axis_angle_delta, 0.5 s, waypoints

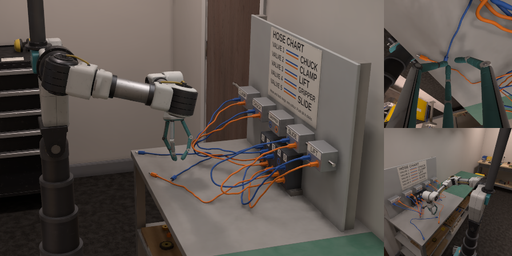R 455 7 80, -3 -25 -97, 54 -82 20, 14, tips 0 -7 200, 23 14 200, -5 4 200. Base. Camera -142 -2156 1025, 27 90 -34, 96 -29 1

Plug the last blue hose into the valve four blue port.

position: -0.5 0.3 -2.7; rotation: 0.06 -0.11 -0.99 22.7; gripper: 1.3; thumb: 0.0 0.1 -0.1; index: -0.1 0.0 0.0; middle: 0.0 -0.1 0.0
base: 0.0 0.0 0.0
